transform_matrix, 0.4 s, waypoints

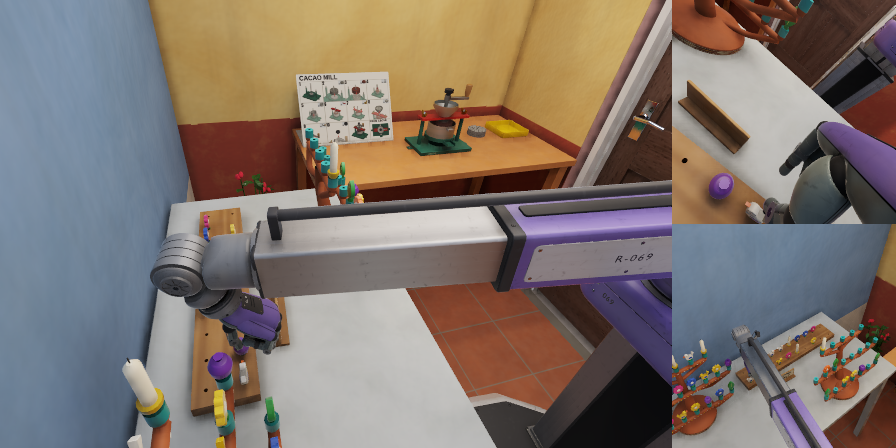R 737 -132 917, 20 1 -98, -98 -10 -20, 13, tips 15 25 122, 15 70 123, 6 37 87, -9 31 78, -19 32 71. Base. Camera 683 267 1468, -17 -78 -60, -98 18 4
matrix: 0.104 -0.975 0.196 0.737 -0.995 -0.104 0.012 -0.132 0.009 -0.196 -0.981 0.917; gripper: 0.013; thumb: 0.015 0.025 0.122; index: 0.015 0.070 0.123; middle: 0.006 0.037 0.087; ring: -0.009 0.031 0.078; little: -0.019 0.032 0.071
base: 0.000 0.000 0.000

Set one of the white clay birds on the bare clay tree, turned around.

matrix: 0.083 -0.976 0.203 0.760 -0.997 -0.081 0.016 -0.112 0.001 -0.203 -0.979 0.888; index: 0.015 0.069 0.123; middle: 0.006 0.037 0.086; little: -0.018 0.032 0.071
